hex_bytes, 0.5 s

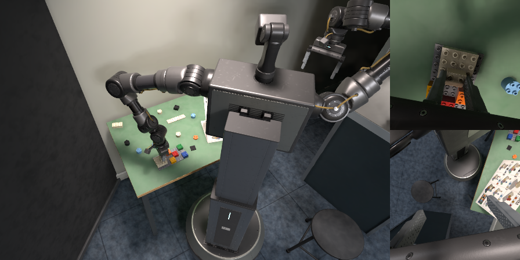R 515 645 883, -12 98 -18, -84 0 55, 110. L -174 1234 856, 0 100 0, -50 0 87, 30. Base. Camera 2022, 1 76 65, 100 -1 0

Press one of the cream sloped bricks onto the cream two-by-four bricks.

80080080080080080000080A806870800800800FFF800800800
